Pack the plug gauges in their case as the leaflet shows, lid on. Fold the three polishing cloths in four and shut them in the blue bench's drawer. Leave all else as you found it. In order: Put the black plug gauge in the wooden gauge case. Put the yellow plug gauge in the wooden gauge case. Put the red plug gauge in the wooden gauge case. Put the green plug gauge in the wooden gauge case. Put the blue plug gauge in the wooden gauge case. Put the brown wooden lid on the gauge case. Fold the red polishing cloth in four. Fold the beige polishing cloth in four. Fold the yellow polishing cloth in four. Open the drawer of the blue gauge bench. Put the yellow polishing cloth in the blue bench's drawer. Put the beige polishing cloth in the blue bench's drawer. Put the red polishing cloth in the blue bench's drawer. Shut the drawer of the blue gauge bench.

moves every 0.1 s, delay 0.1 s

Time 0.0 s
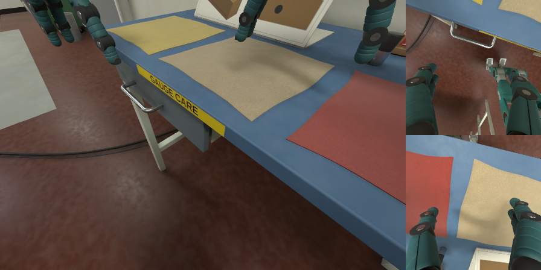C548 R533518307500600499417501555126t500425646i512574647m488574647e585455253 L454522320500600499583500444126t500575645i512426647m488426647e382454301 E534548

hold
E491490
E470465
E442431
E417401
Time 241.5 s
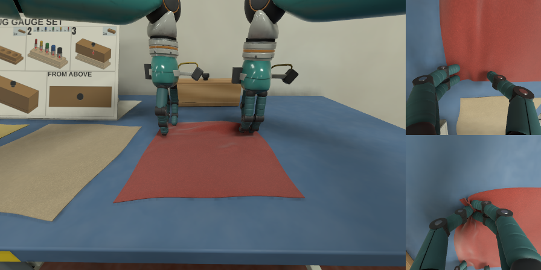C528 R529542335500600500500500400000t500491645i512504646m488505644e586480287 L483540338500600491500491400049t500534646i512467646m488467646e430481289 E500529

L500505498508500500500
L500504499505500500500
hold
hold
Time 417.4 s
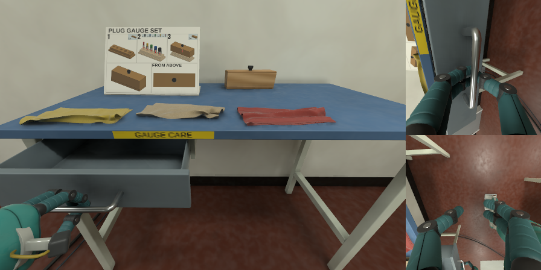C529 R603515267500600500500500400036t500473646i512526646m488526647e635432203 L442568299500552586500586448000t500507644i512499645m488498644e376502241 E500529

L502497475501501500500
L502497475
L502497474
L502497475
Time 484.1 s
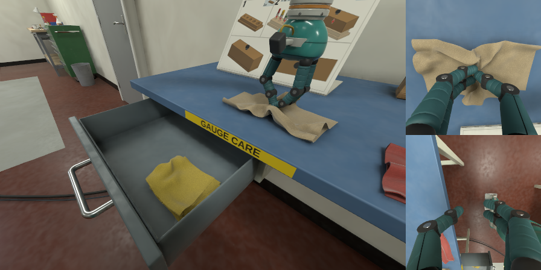C535 R602512184500600500428500430036t500473646i512526646m488526647e578429117 L546533330501600499439501579000t500511644i512500646m488498646e471470337 E546536

L500488500
L501489500
L500490500
L500492500
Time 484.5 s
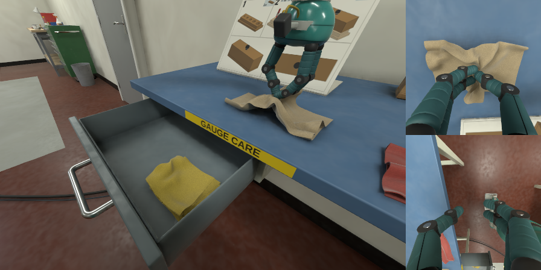C535 R602512184500600500428500430036t500473646i512526646m488526647e578429117 L546528330501600499439501579000t500511644i512500646m488498646e471468337 E546536

L500494500
hold
hold
hold
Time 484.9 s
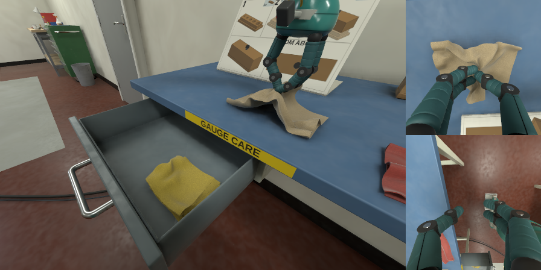C535 R602512184500600500428500430036t500473646i512526646m488526647e578429117 L546526330500600499439501579000t500511644i512500646m488498646e471467337 E546536

hold
L500502500
L500505500
L500508500
L501510499
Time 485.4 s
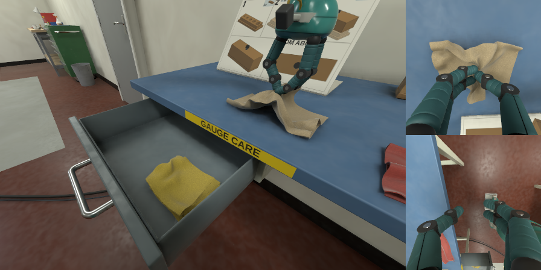C535 R602512184500600500428500430036t500473646i512526646m488526647e578429117 L546528330500600499439501579000t500511644i512500645m488498646e471468337 E546536

L501511499
L500510500
L500508500
L500506500
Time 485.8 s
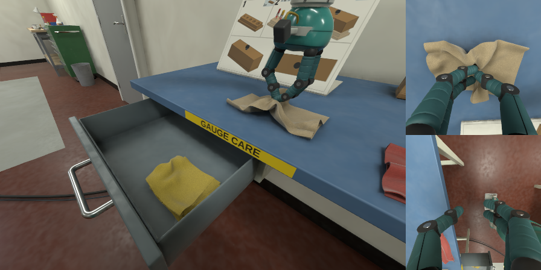C535 R602512184500600500428500430036t500473646i512526646m488526647e578429117 L546532329500600499439501579000t500511644i512500645m488498646e471470336 E546536

L500504500
L500502500500500499500
hold
hold
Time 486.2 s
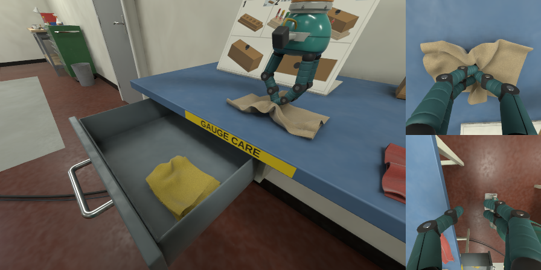C535 R602512184500600500428500430036t500473646i512526646m488526647e578429117 L546533329501600499439502579000t500511644i512500646m488498646e471471337 E546536

Li500513493m500514493
Lt500491495i500503497m500504496
Lt500508500i500484501m500486500
Lt500520501i500478501m500477501
Lt500524502i500471501m500476501
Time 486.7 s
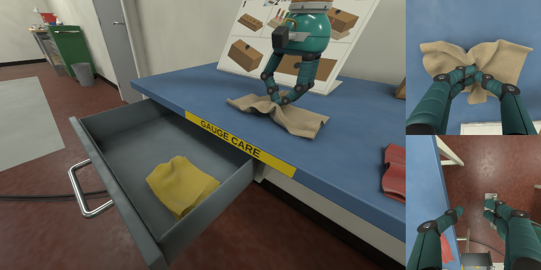C535 R602512184500600500428500430036t500473646i512526646m488526647e578429117 L546533329501600499439502579011t500516644i512489646m488488646e471471337 E546536

Lt500516501m500480501
Li500488500
hold
Lm500498500
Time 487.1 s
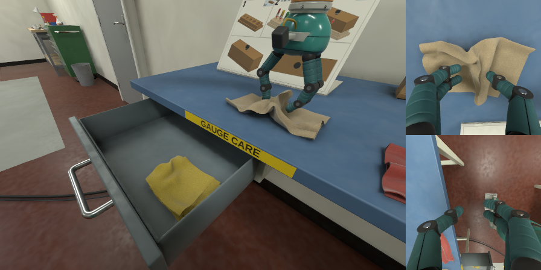C535 R602512184500600500428500430036t500473646i512526646m488526647e578429117 L546533329501600499439502579046t500532645i512469646m488469647e471471337 E546536

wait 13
L500500502
L501500504
L501500506500500501500
L501501506
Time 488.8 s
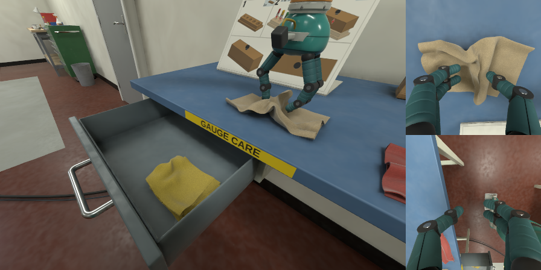C535 R602512184500600500428500430036t500473646i512526646m488526647e578429117 L546533331501600499439502579046t500532645i512469646m488469647e471471336 E546536

L501502504
L501504501
L500506500
L500507500
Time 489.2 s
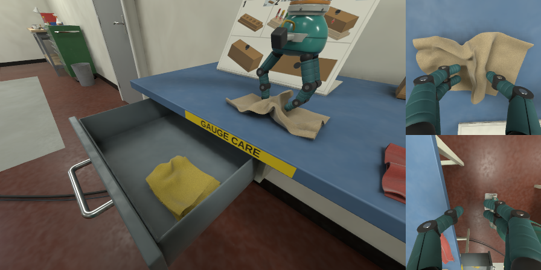C535 R602512184500600500428500430036t500473646i512526646m488526647e578429117 L546534332500600499439501579046t500532645i512469646m488469647e472471336 E546536

L500506500
L500505500
L500503500
hold
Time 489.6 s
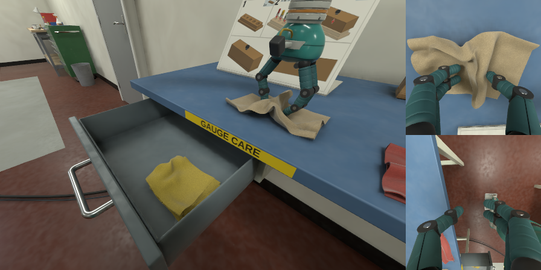C535 R602512184500600500428500430036t500473646i512526646m488526647e578429117 L546536332500600499439501579046t500532645i512469646m488469647e472472336 E546536

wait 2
L500501500
L500502500
L500503500
L500503500
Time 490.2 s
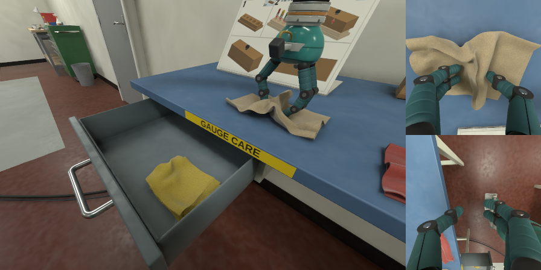C535 R602512184500600500428500430036t500473646i512526646m488526647e578429117 L546537332500600499439501579046t500532645i512469646m488469647e472473336 E546536

hold
L500503500
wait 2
Lt500499501i500500501m500501501
Lt500495500i500504500m500504500
hold
Lt500494500i500505500m500505500
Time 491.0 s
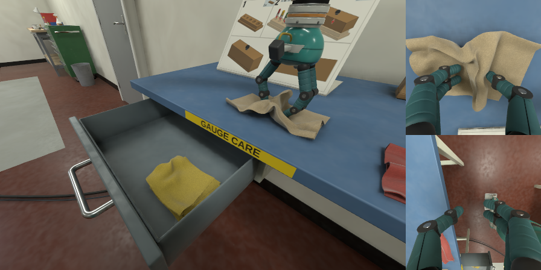C535 R602512184500600500428500430036t500473646i512526646m488526647e578429117 L547537332501600499439502579042t500530646i512471646m488471646e472473336 E546536

Lt500495500i500504500
L499502501t500495500i500504501m500504501
Lt500495500i500504501m500504501
Lt500495500i500504500m500504500
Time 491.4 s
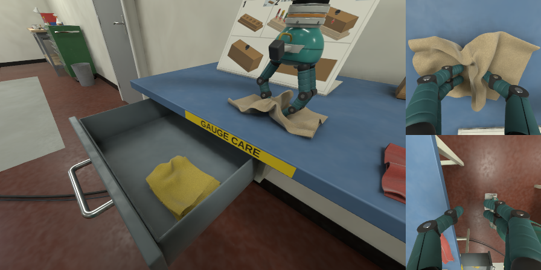C535 R602512184500600500428500430036t500473646i512526646m488526647e578429117 L547537332501600499439502579032t500524646i512475646m488475646e472473336 E546536

Lt500495500i500505500m500505500
Lt500495500i500505500m500505500
Lt500495500i500505500
Lt500495500i500505500m500504500
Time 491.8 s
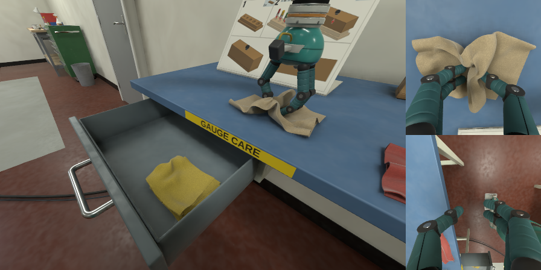C535 R602512184500600500428500430036t500473646i512526646m488526647e578429117 L547537332501600499439502579021t500519646i512481646m488480646e472473336 E546536

Lt500495500i500505500m500505500
Lt500495500i500505500
Lt500495500i500505500m500504500
Lt500495500i500505500m500504500
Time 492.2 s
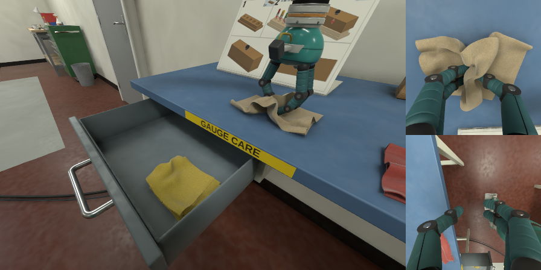C535 R602512184500600500428500430036t500473646i512526646m488526647e578429117 L547537332501600499439501579012t500513646i512485647m488484646e472473336 E546536

L499503500t500494500i500505500m500504500
Lt500494499i500505500m500504500
Lt500499499i500506500m500505500
L500503500m500506500
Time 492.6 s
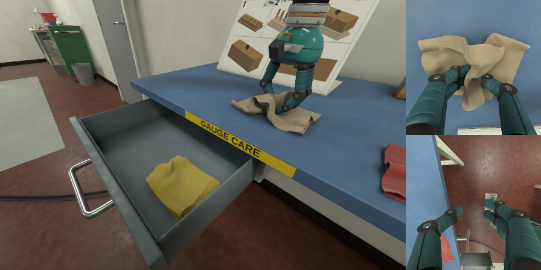C535 R602512184500600500428500430036t500473646i512526646m488526647e578429117 L547537332501600499439501579006t500511647i512488647m488487647e472473336 E546536

Li500501499
L499502501m500506499
Lm500507499
Lt500498499
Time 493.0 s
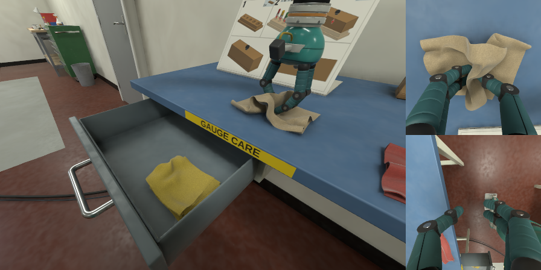C535 R602512184500600500428500430036t500473646i512526646m488526647e578429117 L547537332501600499439501579006t500513646i512489647m488491647e472473336 E546536

L499503500t500497499m500502499
Lt500489495i500508497m500507496
Lt500481491i500513494m500513493
Lt500477488i500517493m500517492
